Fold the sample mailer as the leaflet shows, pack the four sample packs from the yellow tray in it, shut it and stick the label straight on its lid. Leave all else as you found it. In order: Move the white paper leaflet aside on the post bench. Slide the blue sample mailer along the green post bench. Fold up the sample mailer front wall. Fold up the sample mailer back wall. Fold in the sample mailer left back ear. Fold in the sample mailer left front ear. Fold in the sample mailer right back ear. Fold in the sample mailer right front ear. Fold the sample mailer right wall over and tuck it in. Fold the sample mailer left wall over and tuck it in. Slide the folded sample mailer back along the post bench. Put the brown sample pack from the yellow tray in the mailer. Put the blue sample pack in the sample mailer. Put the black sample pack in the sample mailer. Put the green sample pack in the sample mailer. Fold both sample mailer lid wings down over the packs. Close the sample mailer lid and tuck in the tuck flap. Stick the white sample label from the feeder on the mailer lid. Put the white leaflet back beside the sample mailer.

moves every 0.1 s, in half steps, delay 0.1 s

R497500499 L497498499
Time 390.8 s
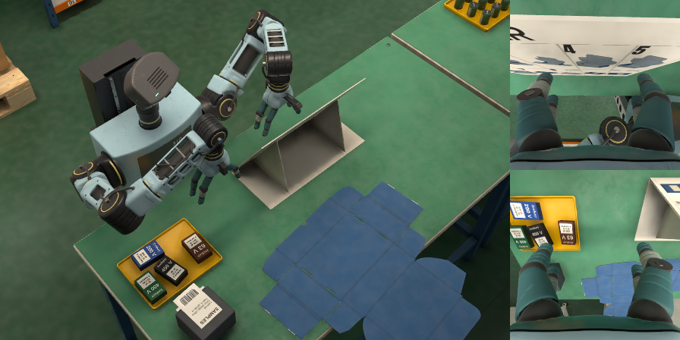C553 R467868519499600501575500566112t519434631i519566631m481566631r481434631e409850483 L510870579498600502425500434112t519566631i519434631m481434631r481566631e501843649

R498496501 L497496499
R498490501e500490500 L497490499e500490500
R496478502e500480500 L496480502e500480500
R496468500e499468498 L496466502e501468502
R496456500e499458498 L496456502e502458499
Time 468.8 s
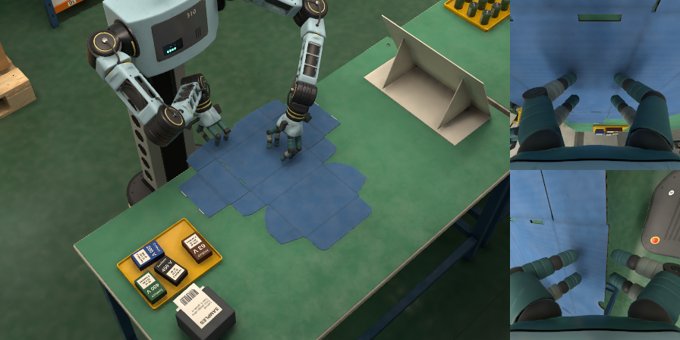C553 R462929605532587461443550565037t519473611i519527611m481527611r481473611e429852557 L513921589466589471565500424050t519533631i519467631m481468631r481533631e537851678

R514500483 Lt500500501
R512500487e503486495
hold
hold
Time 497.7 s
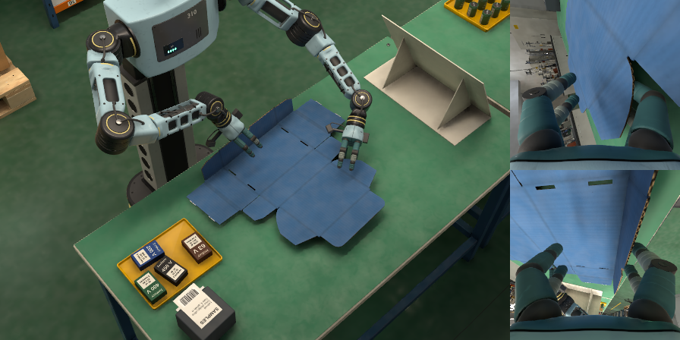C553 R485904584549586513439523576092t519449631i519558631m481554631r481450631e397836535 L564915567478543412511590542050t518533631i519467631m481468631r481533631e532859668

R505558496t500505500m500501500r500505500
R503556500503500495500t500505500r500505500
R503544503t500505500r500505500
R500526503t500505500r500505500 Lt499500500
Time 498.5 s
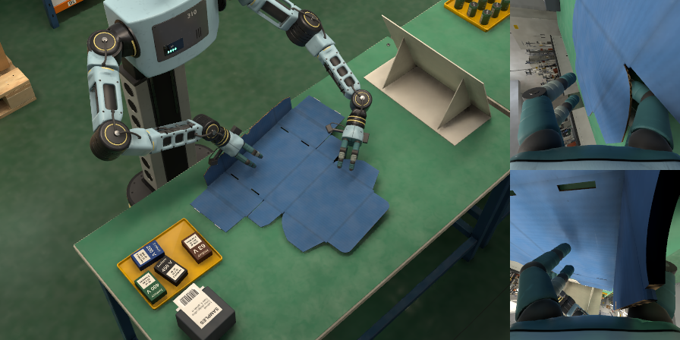C553 R486916583555582517440524576081t519461631i519558631m481554631r481460631e396843536 L564915567479543412511590542050t518533631i519467631m481468631r481533631e532859668

Rt500505500r500505500
Rt500505500r500505500
Rt500505500r500505500
Rt500505500r500505500
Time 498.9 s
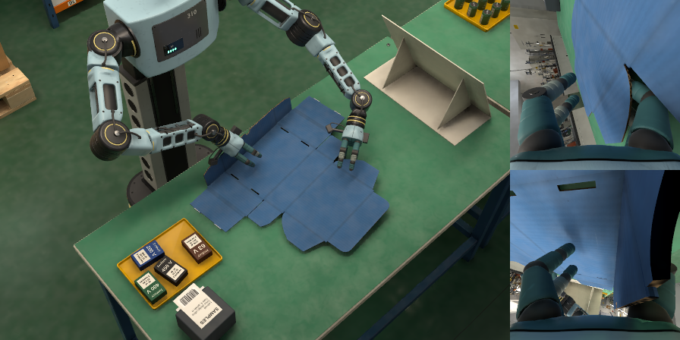C553 R486916583555582517440524576075t519467631i519558631m481554631r481466631e396843536 L564915567479543412511590542050t518533631i519467631m481468631r481533631e532859668

R498502501t500505500r500505500
R498506501t500505500r500505500 Lt500500501
R496510501t500505500r500505500
R497510500t500505500r500505500
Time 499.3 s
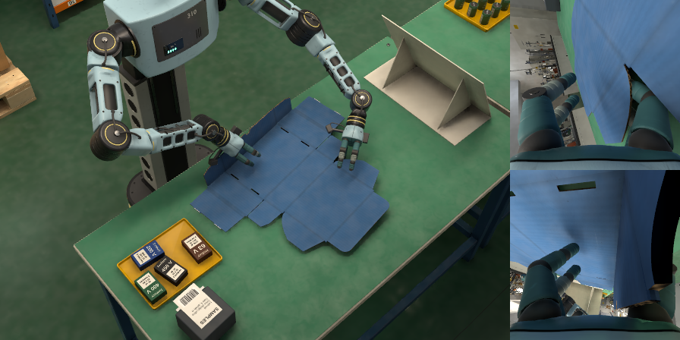C553 R486916583555582517440524576069t519472631i519558631m481554631r481471631e396844536 L564915567479543412511590542051t518534631i519467631m481468631r481533631e532859668

R497510500t500505500r500505500 Lt501499500
R497514500t500505500r500505500
R497514500t500505500r500505500
R497514500t500505500r500505500 Lt500499499
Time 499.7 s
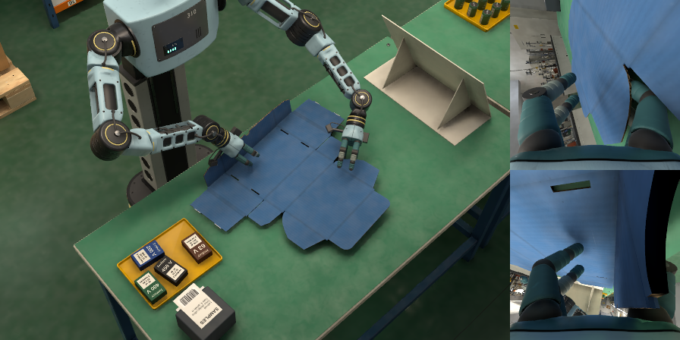C553 R486917583555582518440523577062t519478631i519557631m481554631r481476631e396844536 L564914567479543412511590542051t519533632i519467631m481468631r481533631e532859668

R499514498t500505500r500505500
Rt500505500r500505500
Rt500505500r500505500
Rt500505500r500505500
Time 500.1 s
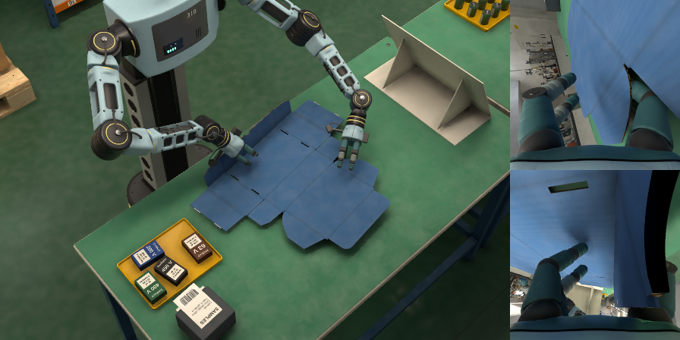C553 R486917583554582518440522577055t519484631i519556631m481554631r481482631e396843536 L564914567479543412511590542050t519533631i519467631m481468631r481533631e532859668

Rt500505500r500505500
Rt500504500r500505500
Rr500505500 Lt499500500
Rt500502499i500495501m500496501r500504499
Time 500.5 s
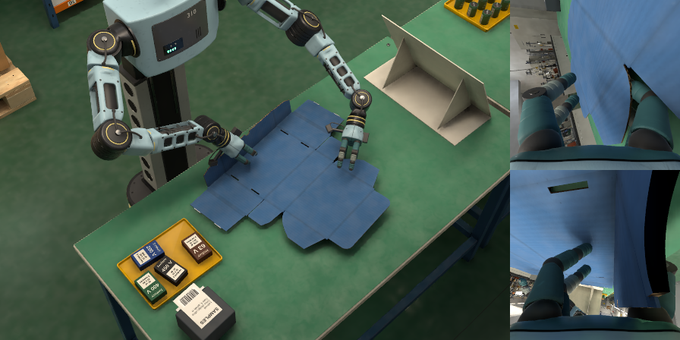C553 R486917583553582518440522577049t519490631i519556631m481554631r481487631e397843536 L564914567479543412511590542050t519533631i519467631m481468631r481533631e532859668

Rt500504497i500490501m500491501r500507496
R499514498t500504498m500491501r500505497
Rt500504498i500489501m500492500r500505497
R500516494r500503499
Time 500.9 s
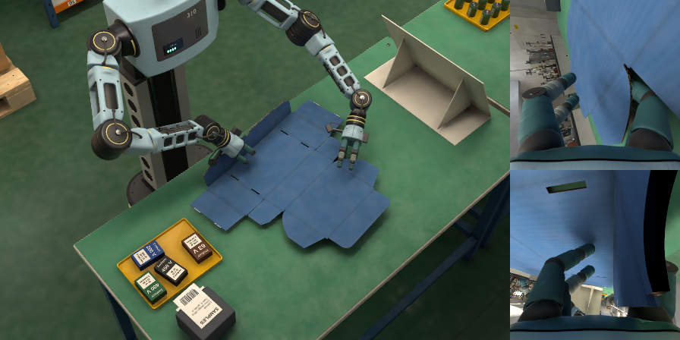C553 R486917584553583519440521577043t519494629i519553631m481547632r481493628e397843537 L564914567479543412511590542050t518533631i519467631m481468631r481533631e532859668

Rt500502500m500497500r500503500
Rt500502500i500490502m500497500 Lt501500501
Ri500490502r500502500
R502516493t500502500i500489502m500497500r500502500
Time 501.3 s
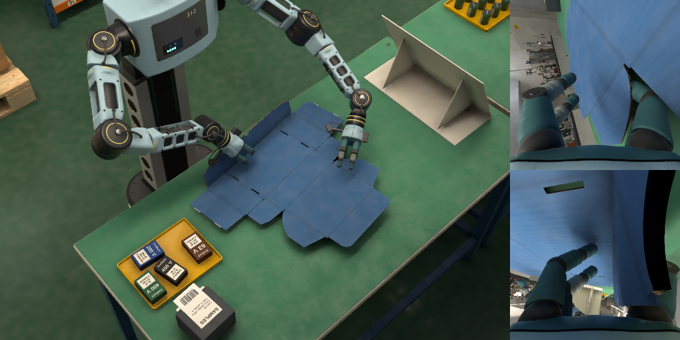C553 R486918584553583519440521577039t519497629i519553630m481542632r481497628e397843537 L564914567479543412511590542051t519533632i519467631m481468631r481533631e532859668

Rt500502500i500488502r500502500
Rt500502500m500498500r500502500
Rt500502500i500488502m500498500r500502500 Lt500499499
R502516493t500502500i500487502m500498500r500502500
Rt500502500m500498500
Rt500502500m500497500r500502500
Ri500486501m500497499
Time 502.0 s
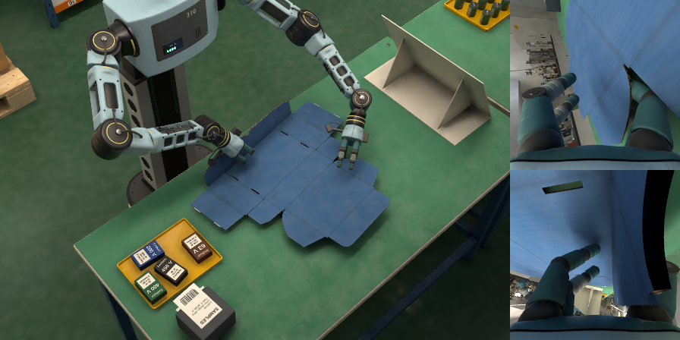C553 R486918584553583519440520577034t519501629i519552630m481540632r481500628e397843537 L564914567479543412511590542050t519533631i519467631m481468631r481533631e532859667

Rt500502500m500497499r500502499
Ri500485501m500496499r500503499
Rt500503499i500484501m500494499r500504498 Lt499500500
R503514492495500491500t500504498i500483501m500492499r500505498
Rt500505498i500482501m500491499r500506498
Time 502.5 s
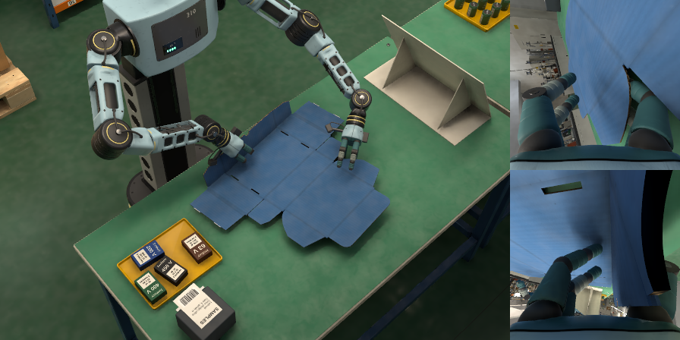C553 R485918584552583518440521577026t519504628i519546630m481538631r481504627e397843537 L564914567479543412511590542050t518533631i519467631m481468631r481533631e532859667

R503516492t500505498i500482500m500489499r500506497
Rt500504499i500485500m500487499r500506498
Rt500503499i500488499m500485498r500507497
R503514495t500502499i500489499m500483498r500507498 Lt501500500
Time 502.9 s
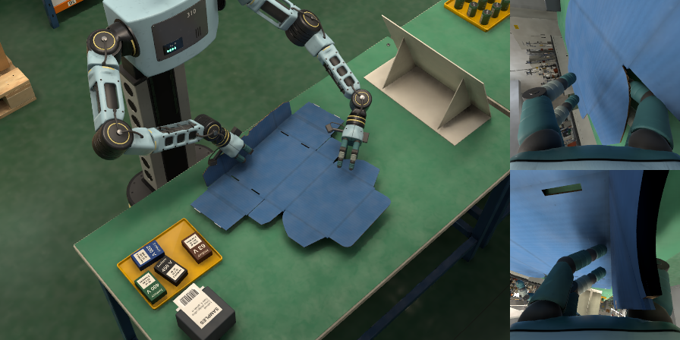C553 R485919584553583517440523576004t519509626i519530630m481535631r481511624e397844537 L565914567478543412511590541050t518533631i519467631m481468631r481533631e532859667

R503514495t500502498i500489498m500483497r500506497
R503514495t500502498i500489498m500482496r500505497 L497500500500500500500
R505514493t500499501i500496500m500489498r500499501
R505514493
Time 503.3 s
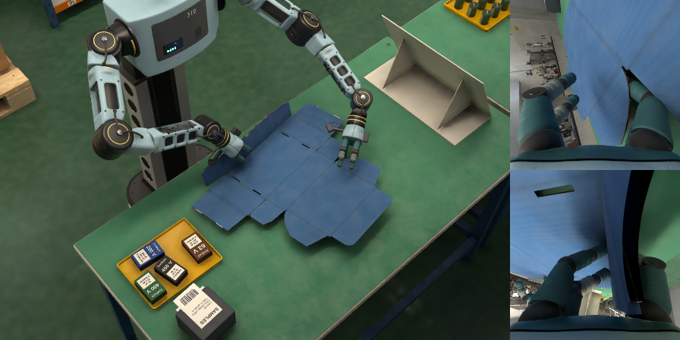C553 R485919584552584516439523576000t519510625i519526629m481532631r481515622e397844537 L565914567478543412512590541050t519533631i519467631m481468631r481533631e532859667

Rr500497502
Ri500498501m500494499r500499501
R503508492i500499500m500499500r500501499
R503502492t500499499i500502500m500502500r500500499
R502498493t500497499i500504500m500503500r500498499
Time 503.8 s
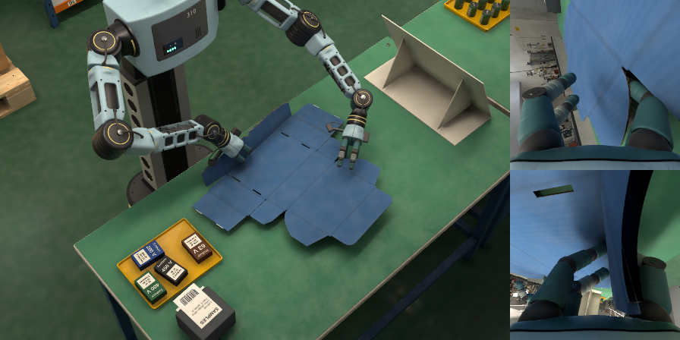C553 R485919584552584516439523576002t519509626i519527629m481534631r481514623e397844537 L565914567478543412512590541050t519533631i519467631m481468631r481533631e532859667

R502490496t500490501i500507501m500506500r500490502 Lt499500501
R498474501t500476504i500517502m500514500r500469507
R495458507501500492500t500472505i500519502m500515500r500467508
R491444511t500477503i500516501m500510500r500472506
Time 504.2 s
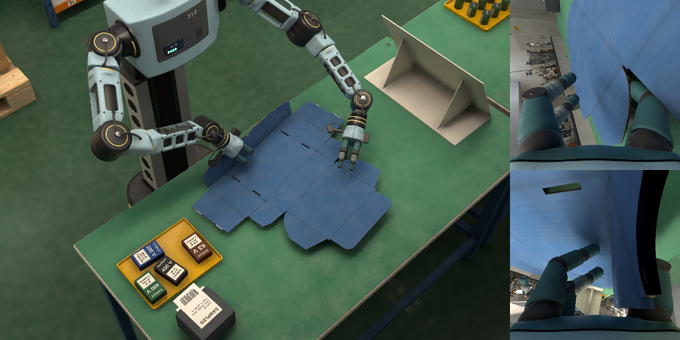C553 R486916583555582517440524576036t519488630i519541631m481545631r481493629e395843536 L565914566478543412512590542051t518534632i519467631m481468631r481533631e532859668

R488440513499498496500t500487501i500502500m500499500r500483502
R488438513499498496500i500493500m500492500r500491501
R486438512t500497500i500489500m500489500 Lt501499499
R488440510499500496500i500488500m500489500 L497498500
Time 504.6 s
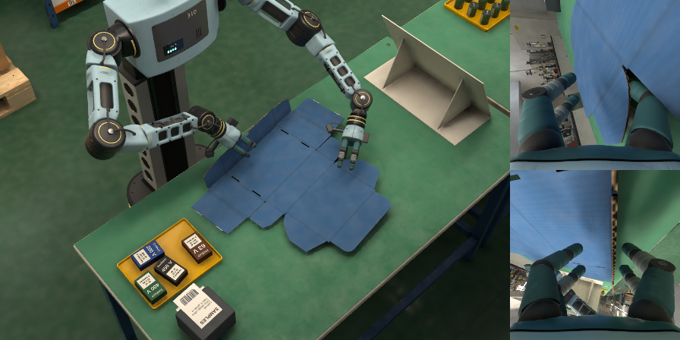C553 R484905585557580517441526576049t519475631i519541631m481543631r481476631e392839535 L565914567478543412511590541051t518533632i519467631m481468631r481533631e532859668

R489440509i500489500m500489500r500498500
R491440511497500497500i500489500m500489500
R491444511i500491500m500489500
R494464508499498498500
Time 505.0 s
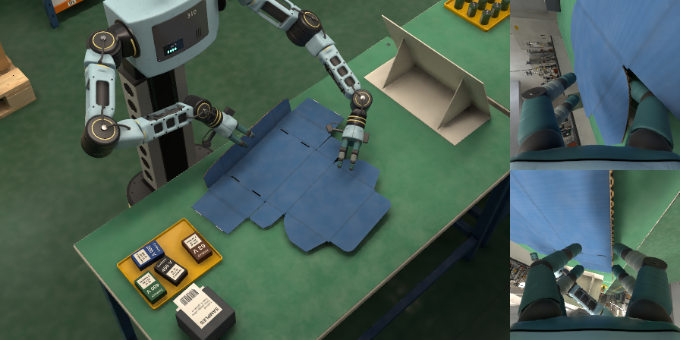C553 R482895586559580516441528576038t519474631i519529631m481531631r481475631e390835534 L565914567478543412511590541050t519533631i519467631m481468631r481533631e532859668

hold
hold
hold
Rm500499500
Rt500501500i500498500m500497500r500502500
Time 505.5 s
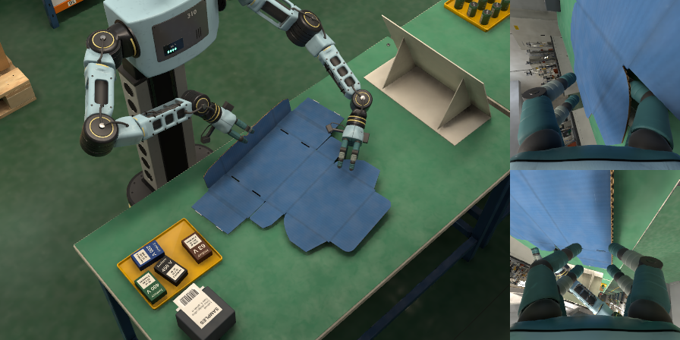C553 R482893587559579516441529575035t519474631i519526631m481526631r481474631e390834533 L565914567478543412511590541050t519533631i519467631m481468631r481533631e532859668

R503502492t500504500i500495500m500495500r500505500 Lt499499500
R513508478501498502500m500495500
R520512465501496502500t500504500i500495500m500495500r500505500
R524514461503494503500t500504500i500495500m500495500r500505500
R525514458501494504500t500504500i500495500m500495500r500505500
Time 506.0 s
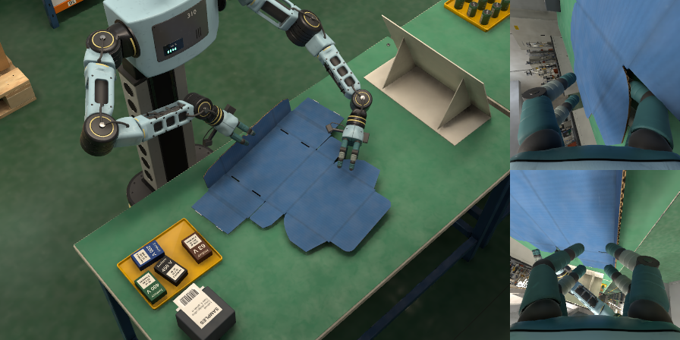C553 R485894583558580517439528575026t519479631i519521631m481521631r481479631e391833533 L565914567478543412511590541050t518533631i519467631m481468631r481533631e532859668

R527514458501494504500t500504500i500496500m500495500r500505500
R526514459500494503500t500504500i500496500m500495500r500505500
R524518464501494502500t500504500i500496500m500495500r500505500 Lt501500500
R518524472t500504500i500496500m500495500r500505500
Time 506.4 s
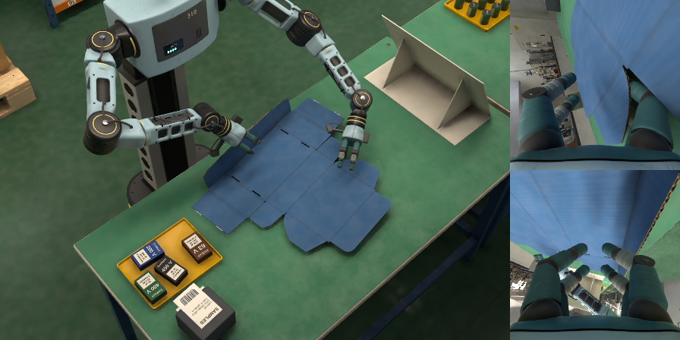C553 R490897576555581520436525572016t519484631i519516631m481515631r481485631e394832533 L565914567478543412511590541050t518533631i519467631m481468631r481533631e532859668

R514532480500498500500t500504500i500496500m500495500r500505500
R511540488t500504500i500496500m500495500r500505500
R510546497t500504500i500496500m500495500r500505500
R507538499t500504500i500496500m500495500r500505500
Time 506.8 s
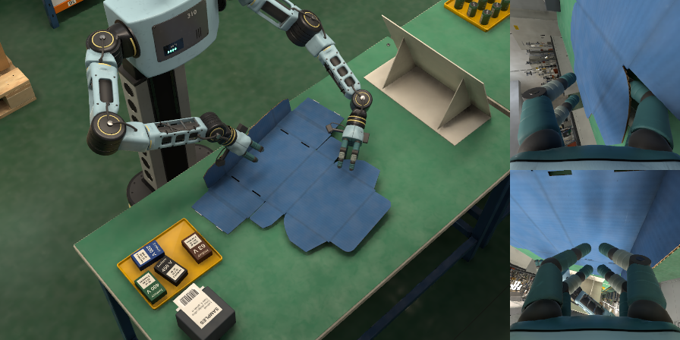C553 R493903573554581522434525571007t519488631i519512631m481510631r481491631e396834534 L565914567478543412511590542050t519533631i519467631m481468631r481533631e532859668

R503522503500500500500t500504500i500496500m500495500r500505500
Rt500504500i500496500
Rt500504501i500498501
Rt500501500i500498499m500496498r500504498
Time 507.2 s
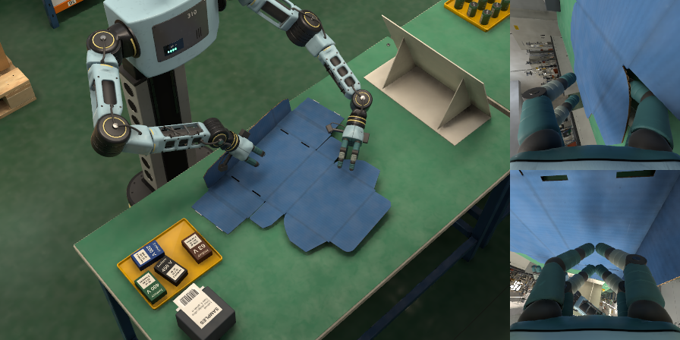C553 R493907573554581522434525571000t519493631i519508631m481507632r481493632e397836535 L565914567478543412511590541050t519533631i519467631m481468631r481533631e532859668

Rt500508496i500486493m500484492r500516492
R497504500t500517490i500472483m500471482r500529482 Lt499499500
R497518500t500525484i500463472m500462470r500538470
R496532498m500462470
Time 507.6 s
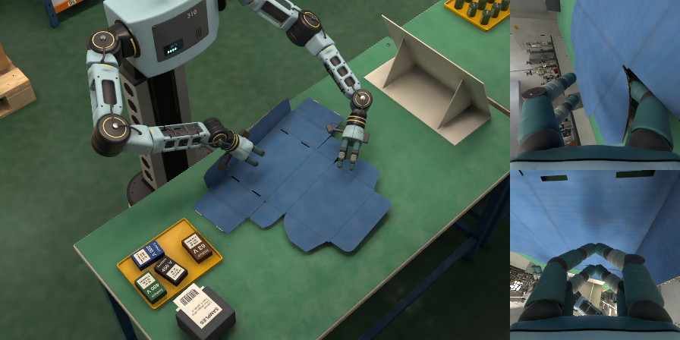C553 R493907573554581522434525571000t519495630i519505630m481505631r481495631e397836535 L565914567478543412511590541050t519533631i519467631m481468631r481533631e532859668

R497542500
R497542500
R498534501
R497526503
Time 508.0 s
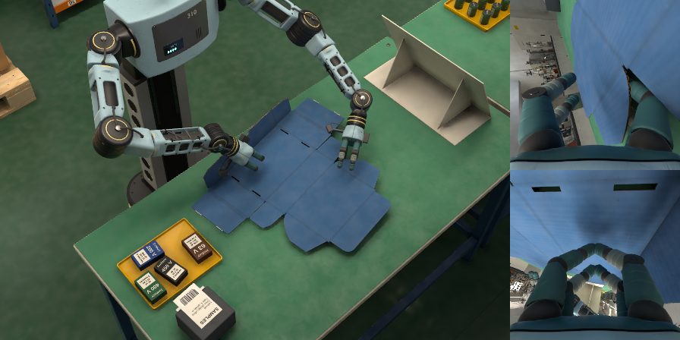C553 R493914572554581522434525571000t519495630i519505630m481505631r481495631e399840536 L565914567478543412511590541050t518533631i519467631m481468631r481533631e532859668

R497518503 Lt501500500
R496516501
R497514500
R497512500
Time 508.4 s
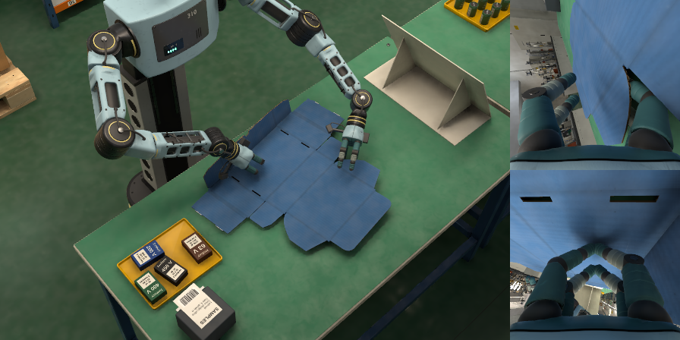C553 R493917572554581522434525571000t519495630i519505630m481505631r481495631e399841536 L565914567478543412511590541050t519533631i519467631m481468631r481533631e532859668

R497510500
hold
hold
Lt500498500
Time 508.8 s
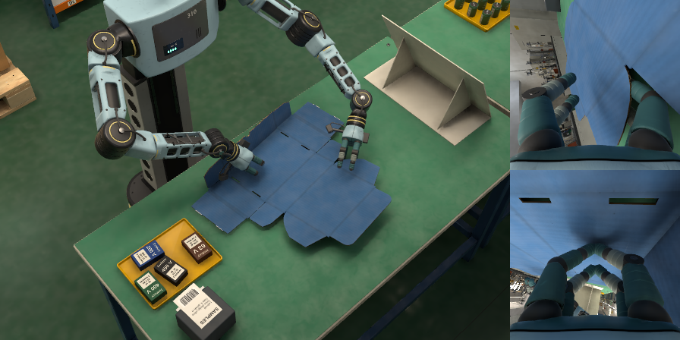C553 R493918572554581522434525571000t519495630i519504630m481505631r481495631e399842536 L565915567478543412511590541051t519534631i519467631m481468631r481533631e532859668

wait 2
R497508500
R497512500 Lt499498500
R497514500
R497514500 Lt499497500
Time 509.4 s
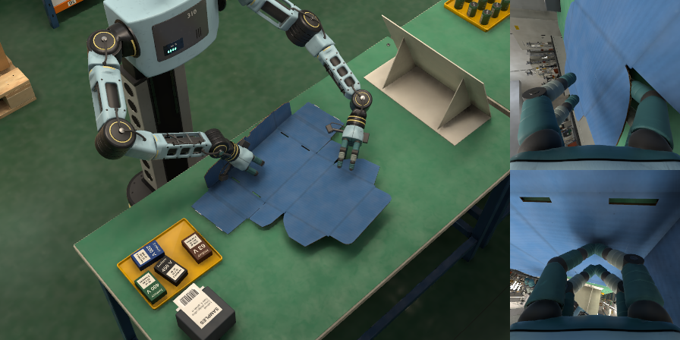C553 R493919572554581522434525571000t519495630i519504630m481505631r481495631e399842537 L564914567478543412511590541051t519534631i519467631m481468631r481533631e532859668

R497514500
R497514500i500466474
R497516500
Lt501497499
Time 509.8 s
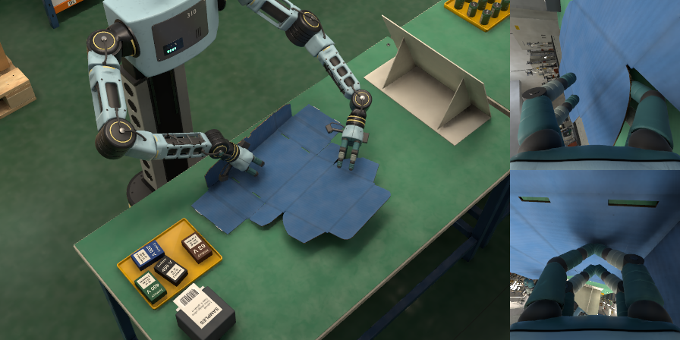C553 R493920572554581521434525571000t519495630i519504629m481505631r481495631e399842537 L564914567478543412511590541051t518533631i519467631m481468631r481533631e532859668

R497516500
hold
R497518500i500467475
hold
Lt500498500
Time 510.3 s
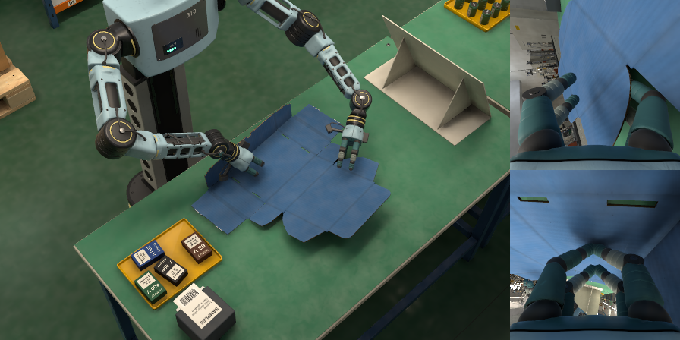C553 R493920573554581521434525571000t519494630i519503628m481505631r481495631e400843537 L564914567478543412512591541050t519533631i519467631m481468631r481533631e532859667

Rt500525484
Ri500468476
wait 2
L497496503495504491500
L494494505489506481500
L491492508484508475500
L491490508482510473500t500499500
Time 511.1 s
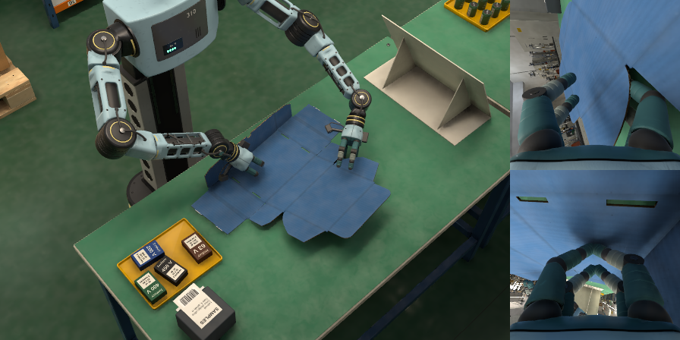C553 R493920573554581521434525571000t519494630i519503628m481505631r481495631e400843537 L564914567479540411518591537050t519532631i519467631m481468631r481533631e531860670

L492490509482510473500
L492490509484510472500
L492490509484510472500
L492490506482510473500
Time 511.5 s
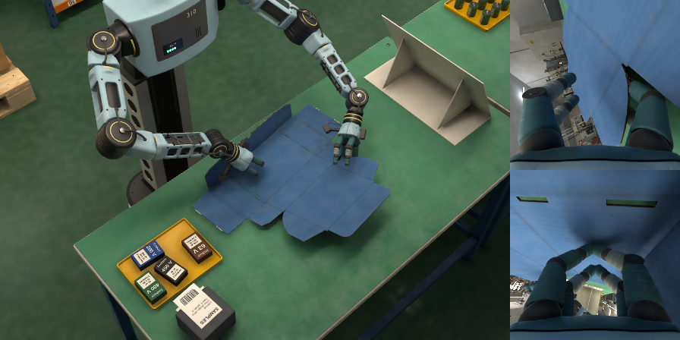C553 R493920573554581521434525571000t519494630i519503628m481505631r481495631e400843537 L562912568480534408535590526050t519533631i519467631m481468631r481533631e530863674

L492488509481510474500
L492484509479512476500
L491482511478512477500
L491480511476512478500
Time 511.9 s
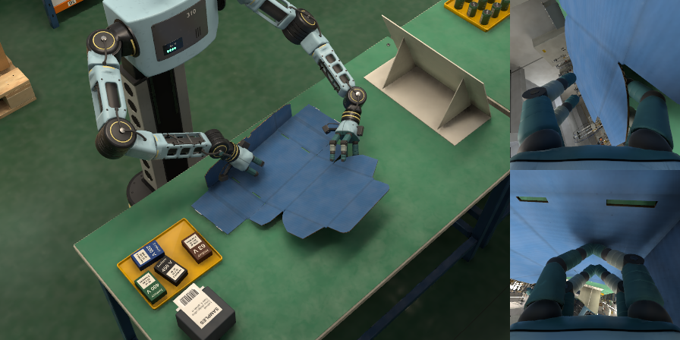C553 R493920573554581521434525571000t519494630i519503628m481505631r481495631e400843537 L561910570479526406550586513051t519533631i519467631m481468631r481534631e529865676

L491480511475512480500r500498500
L492478509475512480500
L492478509476514478500r500497500
L491478511476514478500
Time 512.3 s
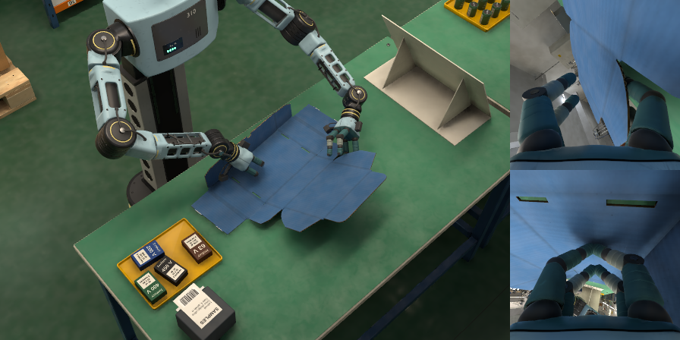C553 R493920573554581521434525571000t519494630i519503628m481505631r481495631e400843537 L560906572475515404561580497050t519533631i519467631m481468631r481535631e527867676

L489478512478516477500t499498500r500496500
L488480513479518478500
L486480515481518477500r500495500
R497518497 L486480515481518477500r500495500
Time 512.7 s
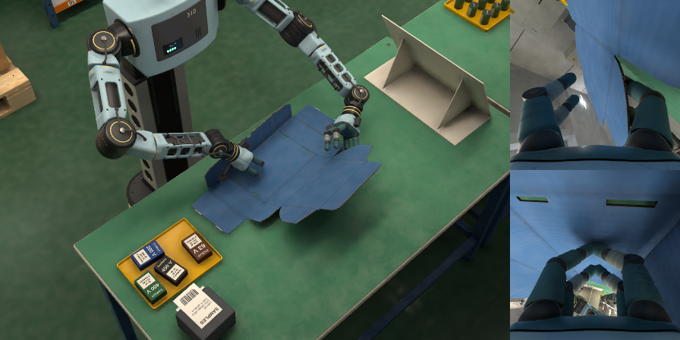C553 R493920573554581521434525571000t519494630i519503628m481505631r481495631e400843537 L558903574467507406569570481050t518533631i519467631m481468631r481535631e527867675

L486480515482518476500r500494500
L486482515482520476500
L485482516484518475500
L483484517485518473500t501500500r500495499
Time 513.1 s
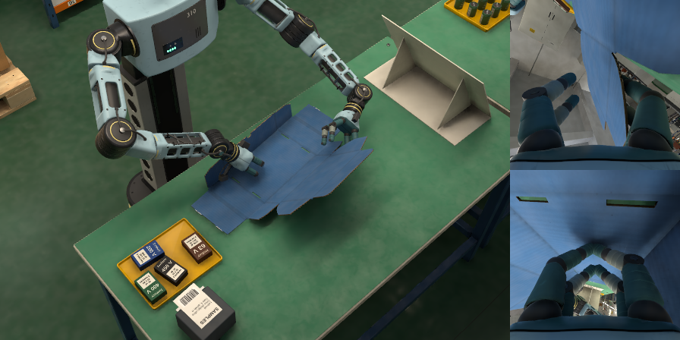C553 R493920573554581521434525571000t519494630i519502628m481505631r481495631e400843537 L556899577458502409575557466049t518532631i519467631m481468631r481534632e527866674

L482484518487518472500t501501500
L482486518488518471500
L482486518488518471500r500495499
L482486518490516469500
